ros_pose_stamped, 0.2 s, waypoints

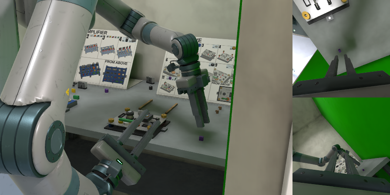R 221 -216 169, 81 36 46, 59 -43 -69, 30. L 493 -97 69, 19 -21 -96, 92 39 9, 25. Base. Camera -197 -957 512, 46 83 -31, 88 -48 1
right_pose: {position: {x: 0.2209, y: -0.2161, z: 0.1691}, orientation: {x: -0.505, y: 0.120, z: -0.678, w: 0.521}}
right_gripper: {position: 0.0302}
left_pose: {position: {x: 0.4925, y: -0.0966, z: 0.0692}, orientation: {x: 0.550, y: 0.822, z: -0.038, w: 0.138}}
left_gripper: {position: 0.0250}
base: {forward: 0.0000, left: 0.0000, turn_left: 0.000}

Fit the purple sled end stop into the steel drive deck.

right_pose: {position: {x: 0.2208, y: -0.2164, z: 0.1691}, orientation: {x: -0.505, y: 0.119, z: -0.678, w: 0.520}}
left_pose: {position: {x: 0.4925, y: -0.0956, z: 0.0725}, orientation: {x: 0.748, y: 0.658, z: -0.004, w: 0.085}}
base: {forward: 0.0001, left: 0.0001, turn_left: 0.000}
